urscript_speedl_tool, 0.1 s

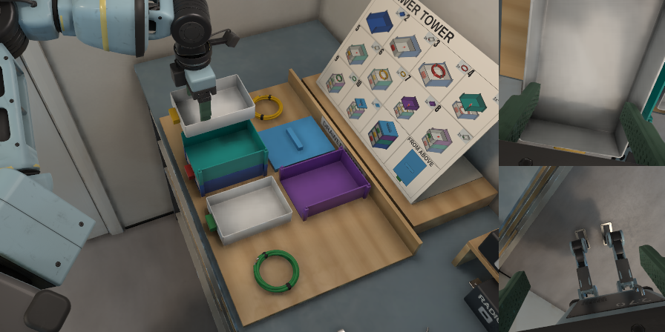R -99 456 25, 0 100 0, -25 0 -97, 110. L -106 624 667, -3 100 6, 38 6 -92, 81. Camera 1644, 0 78 63, 100 0 0

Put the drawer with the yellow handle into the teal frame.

speedl(in_tool([0.000, 0.000, 0.000, 0.00, 0.00, 0.00]), a=5) # right
rq_move(0) # right
speedl(in_tool([0.000, 0.130, 0.060, 0.07, 0.01, -0.01]), a=5) # left
rq_move(0) # left
